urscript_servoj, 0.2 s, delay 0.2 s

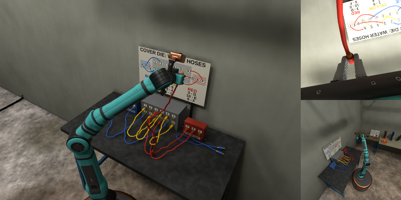R joints 75 -11 66 52 76 -43, 352 -413 644, 88 -32 -36, 35 94 0, 17. Base. Camera -718 -495 1220, 80 19 -57, 22 -97 0
servoj([1.3015, -0.1910, 1.1475, 0.8998, 1.3284, -0.7520])
rq_move(217)
set_base([0.000, 0.000, 0.0000])

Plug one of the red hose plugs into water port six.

servoj([1.3528, -0.0963, 0.9448, 0.9197, 1.4264, -0.6917])
rq_move(254)
set_base([0.000, 0.000, 0.0003])
